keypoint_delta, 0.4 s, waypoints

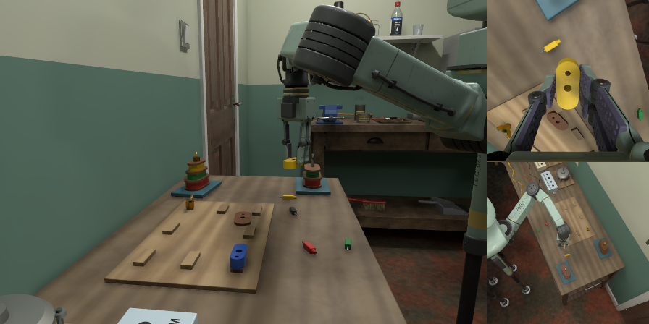R 132 165 894, 0 100 -1, 79 0 -61, 29. Base. Camera 1098, 0 20 98, 100 1 0

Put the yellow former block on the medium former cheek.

R568478644498500479499501524 B500500500
